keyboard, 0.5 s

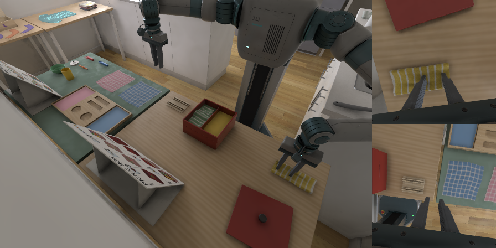R -158 492 866, 0 100 0, -79 0 61, 25. L 404 705 359, 0 100 0, -80 0 60, 42. Base. Camera 722, -2 75 67, 100 3 0

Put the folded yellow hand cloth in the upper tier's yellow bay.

L> f4
